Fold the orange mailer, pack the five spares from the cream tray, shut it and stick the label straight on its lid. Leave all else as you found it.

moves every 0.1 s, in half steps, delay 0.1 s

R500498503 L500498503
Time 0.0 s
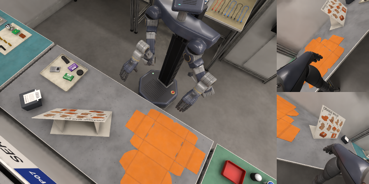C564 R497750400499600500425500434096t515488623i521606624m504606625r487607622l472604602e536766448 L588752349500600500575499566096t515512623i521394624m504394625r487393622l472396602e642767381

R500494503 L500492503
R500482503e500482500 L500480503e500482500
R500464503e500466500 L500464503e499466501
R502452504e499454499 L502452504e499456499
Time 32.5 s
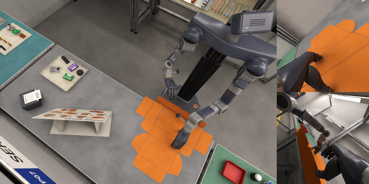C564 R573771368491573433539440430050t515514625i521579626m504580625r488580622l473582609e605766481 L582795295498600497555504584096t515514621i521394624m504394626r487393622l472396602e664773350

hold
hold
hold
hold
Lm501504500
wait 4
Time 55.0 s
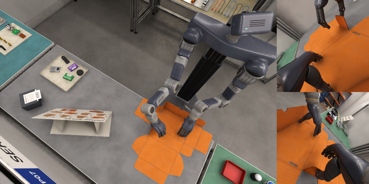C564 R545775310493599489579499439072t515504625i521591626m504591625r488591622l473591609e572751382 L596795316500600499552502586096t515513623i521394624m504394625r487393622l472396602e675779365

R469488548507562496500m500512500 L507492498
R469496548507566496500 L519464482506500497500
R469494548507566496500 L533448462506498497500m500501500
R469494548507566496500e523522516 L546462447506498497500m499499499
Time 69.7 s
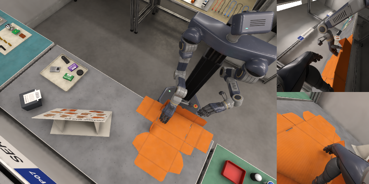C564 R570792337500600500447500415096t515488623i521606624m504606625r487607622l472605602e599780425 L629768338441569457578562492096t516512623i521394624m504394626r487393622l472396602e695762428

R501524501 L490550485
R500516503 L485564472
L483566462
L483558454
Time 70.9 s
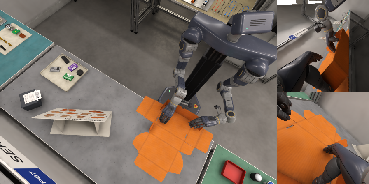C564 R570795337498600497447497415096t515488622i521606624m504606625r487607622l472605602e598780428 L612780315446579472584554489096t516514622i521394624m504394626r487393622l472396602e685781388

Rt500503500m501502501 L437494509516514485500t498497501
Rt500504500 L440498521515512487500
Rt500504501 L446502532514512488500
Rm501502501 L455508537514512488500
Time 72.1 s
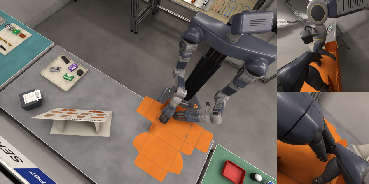C564 R570795337498600497447496415096t516490623i521606624m504605626r487607622l472605602e598780428 L592783332461592504590539481096t514510623i521394624m504394626r487393622l472396602e678781374

L533482441482484513500
L539488452483486512500t500501500
Rm501505499 L527494471489492509500
Rt500502500 L511498491t499501500
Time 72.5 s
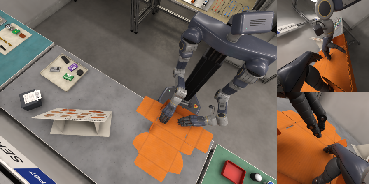C564 R570795337498600497447496416096t516490623i521606624m504605626r487607622l472605602e598780428 L599779320453587488588545486096t516511623i521394624m504394626r487393622l472396602e680781377

hold
L499500499
hold
hold
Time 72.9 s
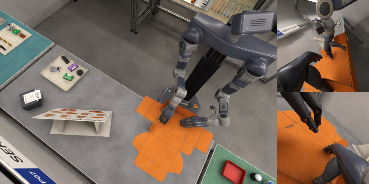C564 R571795337498600498447497415096t515490622i521606624m504607625r487607622l472605602e598780427 L600779318452586486587546486096t515513623i521394624m504394626r487393622l472396602e680781377

hold
hold
Rm500503500
hold
hold
Rm500502501
hold
Rm501502501
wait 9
Rm501502500
hold
Rt501502501
Rm501501501
hold
hold
hold
Rm500502501
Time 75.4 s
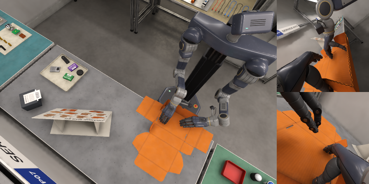C564 R570795337498600497447497415096t515490623i521606624m504606626r487607622l472605602e598780427 L600779318452586486587546486096t515513623i521394624m504394626r487393622l472396602e680781377

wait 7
Rm501502500
hold
hold
hold
hold
hold
Rm500501500
hold
hold
hold
Rm501501501
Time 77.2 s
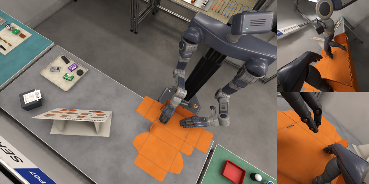C564 R570795337498600498447497415096t516491623i521606624m504607625r487607622l472605602e598780427 L600779318452586486587546486096t515513623i521394624m504394626r487393622l472396602e680781377

hold
hold
hold
hold
Rm500501502
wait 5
Rm501501500 L510506454514510497500t500491502i500503501m500503500r500503500l500502501
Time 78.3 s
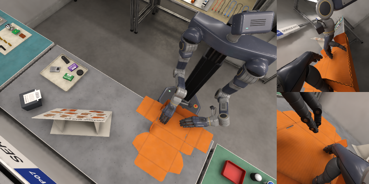C564 R570795337498600497447497415096t516491623i521606624m504606626r487607622l472605602e598780428 L600779318452586486587546486096t515513623i521394624m504394626r487393622l472396602e680781377

Rt500501500 L522510409528522496500t500483501i500511501m500511499r500512500l500509504
L526508387528522502500t500484501i500511501r500512500l500508504
L527506389520514511500t500488500i500512500m500511500r500512500
L527502394512504517500t500488500i500511500m500512500r500512500l501507503
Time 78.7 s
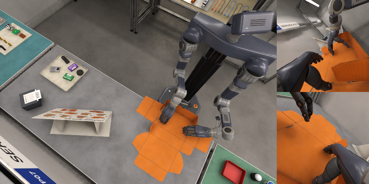C564 R570795336498600497447497415096t516491623i521606624m504606625r487607622l472605602e598780428 L604781300451587507585550482077t515496624i521405625m504404625r488405622l472403606e671775353

L525500397506498522500t500494500i500512500m500512500r500512500l501513503
L522500397505496524500t500494500i500511500m500512500r500511500
R500514503503500497500 L521506402504496523500t500497500i500504500m500505500r500505500l500508501
R500508506494500503500 L507530428502496518500t500499500m500499500r500503500
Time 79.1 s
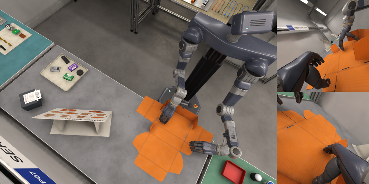C564 R570795337498600498447497415096t515491623i521606624m504606625r487607622l472605602e598780427 L609781280438578512576563485057t515489624i521418625m504417625r488417622l473415609e670768340

R503502508485498510500 L493550458502498513500t501490499i500505500m500501500
R503500511478498515500m500501500 L491542486t500499500i500502500l500501500
R505500513477500516500 L492520503499498501500t500492499i500505499m500504499
R502502510485500510500 L466508525t500504500i500499500m500501500
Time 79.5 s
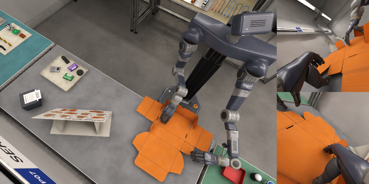C564 R571794337491599486448483416096t515490623i521606624m505608626r487607622l472605602e596781438 L608788268430571512569571487047t515483624i521422626m504420625r488420622l473418609e670760329

L439500542500500497500
Rt501501500m500498499 L452488531500502492500
L476472514498506487500i500499500
R497508500506500497500 L486466509496508480500
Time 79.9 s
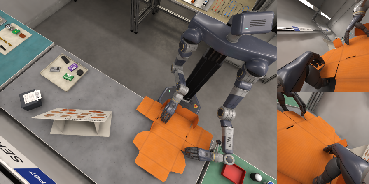C564 R571794337488598481448478417096t516491623i521606624m504608625r487607622l472605602e595781440 L599787274433573512572568486051t515486624i521421626m504420625r488420622l473418609e666763334

R497508500511500494500 L482466511493510475500
R496510499517500491500t501502501m499498501 L474470514493510472500t500499501
R494510497519500488500 L465474522492512471500
R496510499518502489500m499497501 L457482528490512469500t500498501
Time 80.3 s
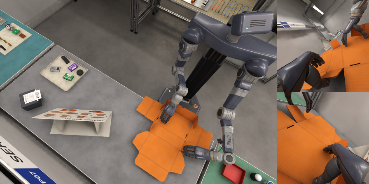C564 R571794337494599491448489415096t515491623i521606624m504607625r487607622l472605602e597781431 L595781277450585513582552478052t515487624i521421625m504420625r488420622l473418609e663760332

R497508500514502491500 L450488533490512469500
R497506503508500494500t501501500m500498501 L446492537489512468500t500497500
L443498540489514468500
Rt500497500 L443512540488514469500t500497499
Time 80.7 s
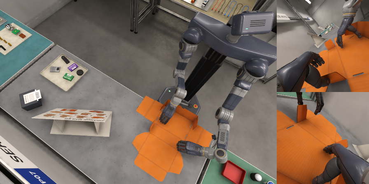C564 R571795336499600499447499415096t516492623i521606624m504607625r487607622l472605602e598780427 L585780284473596510590528466052t514487625i521421625m504420625r488420622l473418609e657756330

Rt499496500 L445524539486512471500t501497499
Rt499496500m500497501 L453534533488510472500
L461540527489510476500
L472544521492506488500
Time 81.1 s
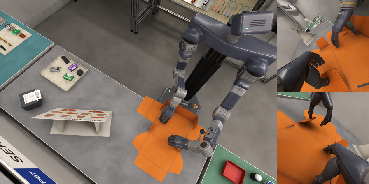C564 R570795337499600498447498415096t515488623i521606624m504607625r487607622l472605602e598780427 L575786291496600502590505456050t515485624i521421625m504420625r488420622l473418609e648750330

L484536515496502496500
L510500507492504503500
L534458496486508509500
L560448485485510510500
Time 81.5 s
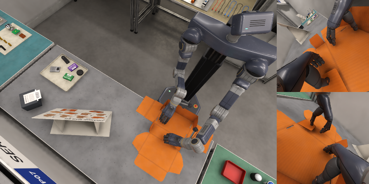C564 R570795336499600498447498415096t515488623i521606624m504606625r487607622l472605602e598780427 L574789293498600496588500452049t515484624i521421625m504420625r488420622l473418609e650754331

Rm499497501 L574460476486512509500t500501500
L569476452486508509500
L554488436486502509500t500502500
L531494455490500505500
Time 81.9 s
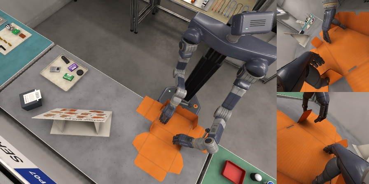C564 R571795337499600498447498415096t515488623i521606624m504607625r487607622l472605602e598780427 L588781284490598485585501447049t515485624i521421625m504420625r488420622l473418609e658756329

hold
Rm500497502 L500500500
hold
hold
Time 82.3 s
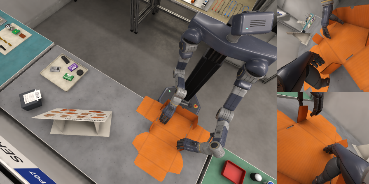C564 R570795336499600498447498415096t515488623i521606624m504607625r487607622l472605602e598780427 L590781280489598482585500447050t515486624i521421625m504420625r488420622l473418609e659756329

hold
hold
Rm499497500
hold
hold
Rm500497501 L500498503
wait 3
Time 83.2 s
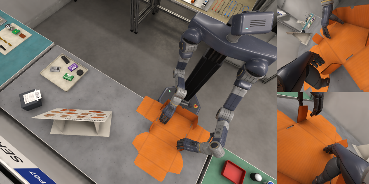C564 R570795336499600498447498415096t515488623i521606624m504606625r487607622l472605602e598780427 L590781280489598482585500447050t515486624i521421625m504420625r488420622l473418609e659756329

hold
hold
hold
hold
hold
hold
hold
hold
hold
hold
Rm500496501
hold
hold
hold
hold
hold
hold
hold
Rm499496501
hold
hold
hold
hold
hold
hold
hold
Rm500496501
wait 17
Rm500497501
hold
hold
hold
hold
hold
hold
hold
hold
hold
hold
hold
hold
hold
hold
Rm500496501
hold
hold
hold
hold
hold
hold
hold
hold
hold
hold
hold
hold
hold
Rm499497501
hold
hold
hold
hold
hold
hold
hold
hold
Rm500496501
hold
hold
hold
hold
hold
hold
R519494491m500497501 Lt500498500i500502500m500501500r500502500l500501500
R542484476e519494465 Lt500495500i500505500m500505500r500505500l500504500
R561486453499500501500m500499500 Lr500505500l500504500
R567498440493500504500m500502499 Lt500496500i500505500m500505500r500505500l500504500
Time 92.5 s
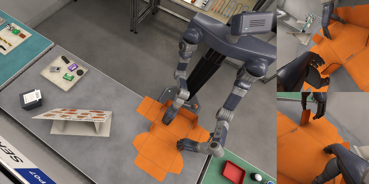C564 R578793331499600498447498415096t515488623i521606624m504603626r487607622l472605602e601779422 L590781280489598482585500447043t515482624i521425625m504424625r488424622l473421609e659756329

R544510456m500503499 Lt500496500i500505500m500505500r500505500l500504500
R515518481 Li500505500m500505500r500505500l500504500
R504522493 Lt500497500i500505500m500505500r500505500l500504500
R503524494 Lt500497500i500505500m500505500r500505500l500505500
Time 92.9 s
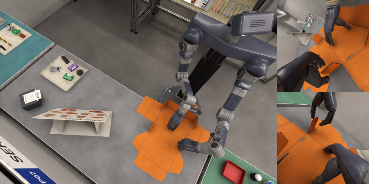C564 R584795323497600496447495415096t513485622i521606624m504606625r487607622l472605602e602778419 L590781280489598482585500447034t515479624i521431625m504430625r488430622l473426609e659756329

R501524499t503503501 Lt500497500i500505500m500505500r500505500l500505500
Rt504505502 Lt500496500i500505500m500505500r500505500l500505500
Rt506506503m502502501 Lt500496500i500505500m500505500r500505500l500505500
Rt506507503 Lt500496500i500505500m500505500r500505500l500505500
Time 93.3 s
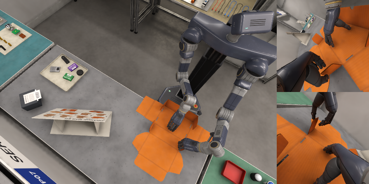C564 R584795323497600495447495415096t511483621i521606624m503605625r487607622l472605602e602778418 L590781280489598482585500447024t515475624i521437626m504436625r488436622l472432609e659756329

Rt507508503m503503501 Lt500496500i500506500m500505500r500505500l500505500
Rt507509503 Lt500496500i500506500m500505500r500505500l500505500
Rt508510504 L500500497t500496500i500506500m500505500r500505500l500505500
Rt508510504m503503501 Lt500496500i500506500m500505500r500505500l500506500
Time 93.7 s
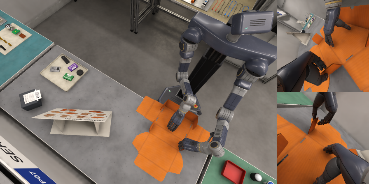C564 R584795323497600495447495415096t512484621i521606624m504606625r487607622l472605602e602778418 L590781280489598482585500447013t515470624i521444626m504442625r488442622l472438609e659756329

Rt509511504 Lt500496500i500506500m500505500r500505500l500506500
Rt509512504 Lt500495500m500505500r500505500l500506500
Rt509512504 Lt500495500m500505500r500504500l500505500
Rt509512504m502503500 Lt500495500
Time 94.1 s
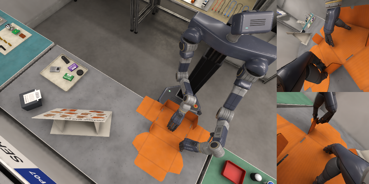C564 R584795323497600495447495415096t513485622i521606624m504606626r487607622l472605602e602778418 L590781280489598482585500447002t515465624i521449626m504448625r488448622l472446609e659756329

Rt510513504 Lt500498500i500504499m499500500r500505500l500505500
Lt501483493i499512495m500503497
R501524501500500500500t510514504 L502498504t503469485i498520491m500508495
L508490512t505462478i497524488m501510494
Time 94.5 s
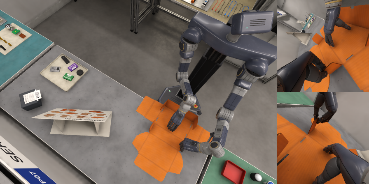C564 R584795323497600496447495415096t514485622i521606624m505607625r487607622l472605602e602778418 L590781280489598482585500447000t515462624i521450626m504449624r488453622l472450610e659756329

Rt511515504m501501500 L515484522t505464480
Rt511516505 L521482528t505464480i497526487m501511495
Rt511517505 L525484534m501511495
Rt511518505m500501501 L528488543
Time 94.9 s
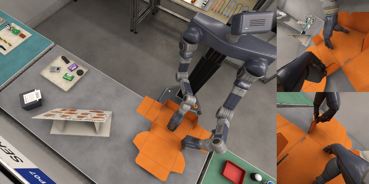C564 R584795323497600496448495415096t514485622i521606624m505607625r487607622l472605602e602778418 L594777285488597481585500447000t514462624i521451625m502450624r488453622l472451609e661760332

Rm500501501 L530494547t507463479m503510495
R501524501t511518505m500500501 L530502547
Rt511518505 L530510547r501506497
Rt511519505 L531520546
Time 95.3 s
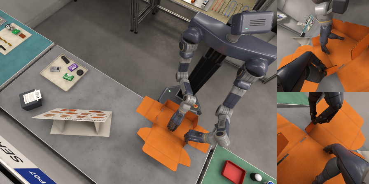C564 R584795323497600496448495415096t514486622i521606624m505608625r487607622l472605602e602778418 L599776295487597480585500447000t514462624i521451625m504450624r487450623l472451609e665766338

L528526540t508462479i497523488m501509496r502510495
Rt512519505m500499500 L524532533
Rt512520505 L518530525
Rm499498501
